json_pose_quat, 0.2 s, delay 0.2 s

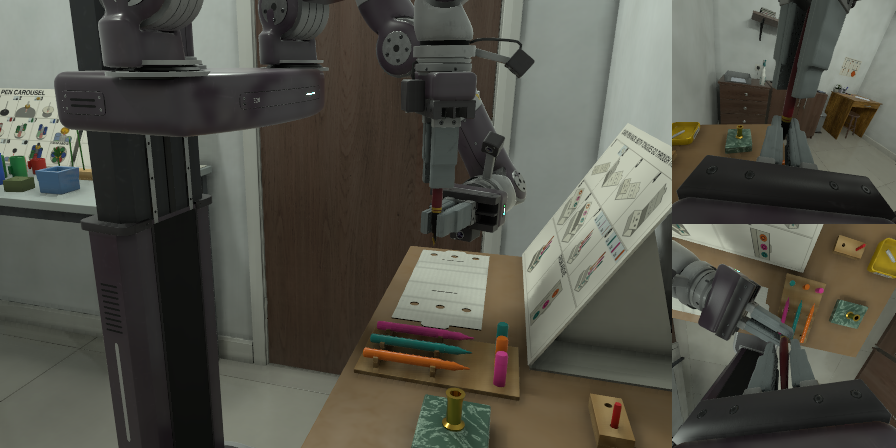R 416 -115 1034, 1 1 -100, 50 -86 0, 20. L 416 -113 973, -23 -97 0, -97 23 1, 11. Camera 560 -763 1170, -38 88 -29, 92 40 0
{"right": {"position": [0.416, -0.115, 1.034], "rotation": [0.002, -0.965, -0.261, -0.004], "gripper": 0.020}, "left": {"position": [0.416, -0.113, 0.973], "rotation": [0.555, 0.442, -0.553, 0.437], "gripper": 0.011}}

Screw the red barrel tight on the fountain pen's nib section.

{"right": {"rotation": [0.003, -0.783, -0.623, -0.003]}, "left": {"position": [0.416, -0.113, 0.974], "gripper": 0.000}}
